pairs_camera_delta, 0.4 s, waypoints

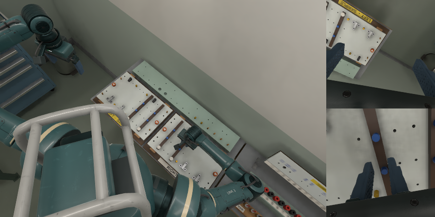R 125 198 1027, -8 39 92, -74 -64 20, 24. L -371 -168 696, -9 39 91, -92 -39 8, 110. Base. Camera 1047, 9 -39 -91

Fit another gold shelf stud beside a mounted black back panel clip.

R: position x=+71 y=-134 z=+65 rotation rx=+0.2 ry=+0.2 rz=+0.0 | L: position x=+0 y=+0 z=+0 | base forward=+0 left=+0 turn_left=+0.0
